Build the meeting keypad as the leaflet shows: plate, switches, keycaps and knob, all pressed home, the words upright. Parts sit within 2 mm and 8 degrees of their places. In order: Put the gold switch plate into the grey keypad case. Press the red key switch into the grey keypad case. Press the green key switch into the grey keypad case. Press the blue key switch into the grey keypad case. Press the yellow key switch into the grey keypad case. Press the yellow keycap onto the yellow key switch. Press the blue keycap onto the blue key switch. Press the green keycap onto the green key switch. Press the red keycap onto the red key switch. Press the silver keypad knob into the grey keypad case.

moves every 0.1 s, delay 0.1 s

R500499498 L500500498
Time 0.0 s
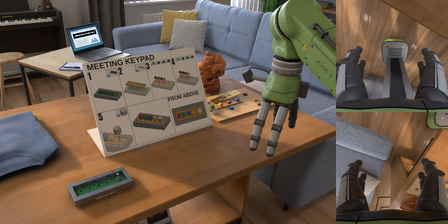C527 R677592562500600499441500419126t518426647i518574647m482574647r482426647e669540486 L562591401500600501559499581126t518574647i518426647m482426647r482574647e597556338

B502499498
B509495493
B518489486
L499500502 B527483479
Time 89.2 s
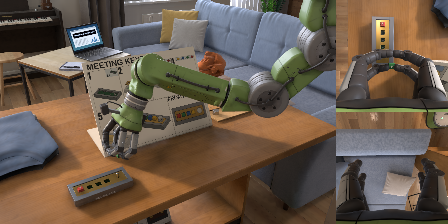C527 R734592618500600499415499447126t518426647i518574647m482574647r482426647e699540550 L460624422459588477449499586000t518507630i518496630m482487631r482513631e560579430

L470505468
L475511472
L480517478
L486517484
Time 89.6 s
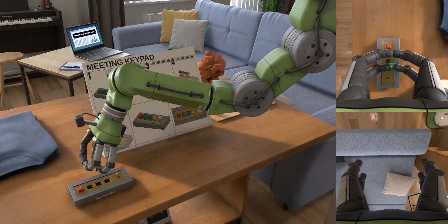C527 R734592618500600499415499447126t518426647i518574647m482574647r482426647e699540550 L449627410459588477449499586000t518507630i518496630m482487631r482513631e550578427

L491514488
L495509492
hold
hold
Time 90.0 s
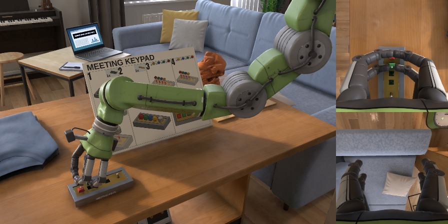C527 R734592618500600499415499447126t518426647i518574647m482574647r482426647e699540550 L446632406459588477449499586000t518507630i518496630m482487631r482513631e548578426

hold
hold
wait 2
L500501499
hold
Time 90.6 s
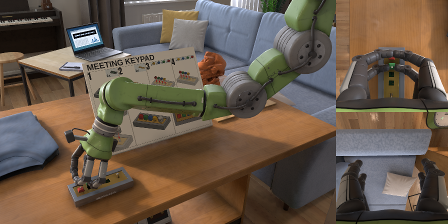C527 R734592618500600499415499447126t518426647i518574647m482574647r482426647e699540550 L446632406459588477449499586000t518507630i518496630m482487631r482513631e548578426

hold
hold
L501501499501500500500
L501502499502500500500
L501503498
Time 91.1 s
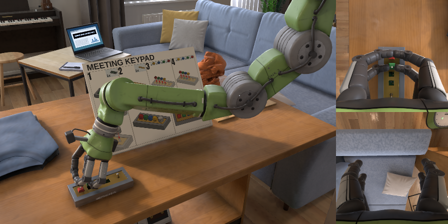C527 R734592618500600499415499447126t518426647i518574647m482574647r482426647e699540550 L446633407459588478449498586000t518507630i518496630m482487631r482513631e548578426

L501504498501499499500
L501503498501499499500
L500501499
hold
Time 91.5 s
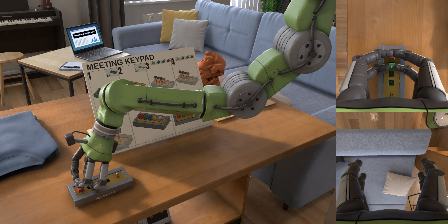C527 R734592618500600499415499447126t518426647i518574647m482574647r482426647e699540550 L446634406460589479449497586000t518507630i518496630m482487631r482513631e548578426

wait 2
Lt500495497i500508495m500510495r500490495
Lt500494496i500509494m500511494r500489494
L499501500
Li500509494
L500501500
L500501499
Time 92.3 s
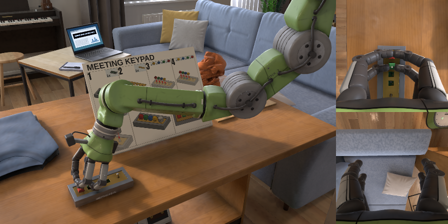C527 R734592618500600499415499447126t518426647i518574647m482574647r482426647e699540550 L446634407460589479449497586000t518507630i518496630m482487631r482513631e548578426

hold
L500502499
L500503499
L499504499
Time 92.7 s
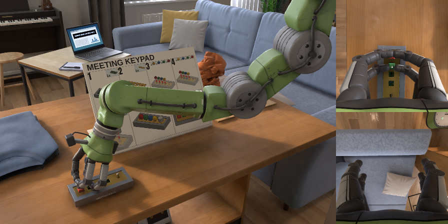C527 R734592618500600499415499447126t518426647i518574647m482574647r482426647e699540550 L446635407460589479449497586000t518507630i518496630m482487631r482513631e548578426

L499504499
hold
L500504500
L500505500
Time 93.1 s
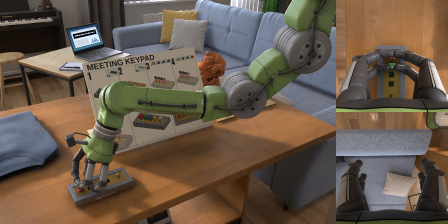C527 R734592618500600499415499447126t518426647i518574647m482574647r482426647e699540550 L446635407459589479449497586000t518507630i518496630m482487630r482513631e548578426

hold
L500506500
hold
L501507501
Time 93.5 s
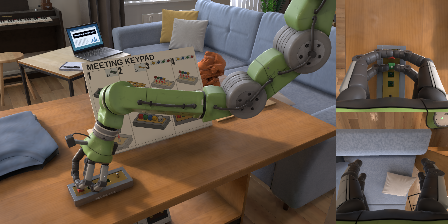C527 R734592618500600499415499447126t518426647i518574647m482574647r482426647e699540550 L446635407459589479449497586000t518507630i518496630m482487630r482512630e547579426

L501507501
L501508501
hold
L501508501
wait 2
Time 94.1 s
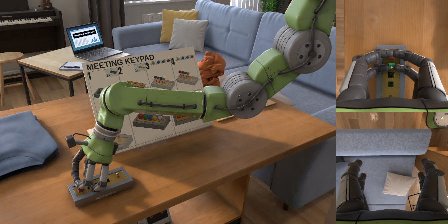C527 R734592617500600499415499447126t518426647i518574647m482574647r482426647e699540550 L446636407459589479449497586000t518507630i518496630m482486630r482512630e548579426

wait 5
L501508500
hold
L501509500
L501509499
hold
L501508499
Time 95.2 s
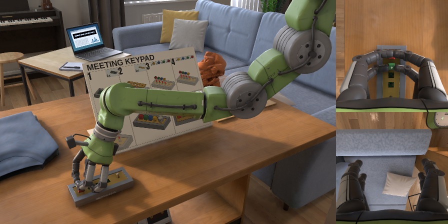C527 R734592618500600499415499447126t518426647i518574647m482574647r482426647e699540550 L446636407459589479449497586000t518507630i518496630m482486630r482512630e547579426

L501508499
hold
hold
hold
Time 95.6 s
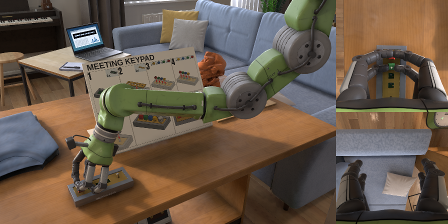C527 R734592618500600499415499447126t518426647i518574647m482574647r482426647e699540550 L446636407459589479449497586000t518507630i518496630m482486630r482512630e547579426

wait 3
L500505498t500496497i500507495m500510496r500491496
L500503498t500502499i500499498m500504498r500497498
L500501498t500509500i500489500m500497500r500504500
L499499498t500511502i500485501m500495501r500507501
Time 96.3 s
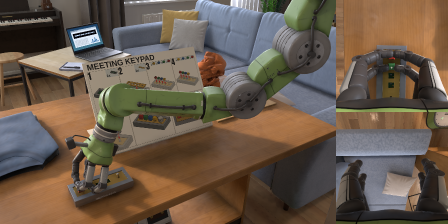C527 R734592618500600499415499447126t518426647i518574647m482574647r482426647e699540550 L446636407460589479449497586000t518510629i518494629m482486629r482513629e547579426

L499498498t500509501m500494501r500508501
Lm500495501r500505501
Lm500498500
hold
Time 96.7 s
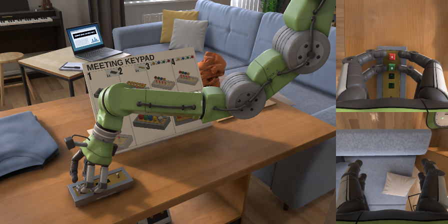C527 R734592617500600499415500447126t518426647i518574647m482574647r482426647e699540550 L446636406460589479449497586022t518519630i518481631m482482630r482519630e547579426

hold
Lm500499501
L500500499
L501498499
L501497499
L500497499502500497500
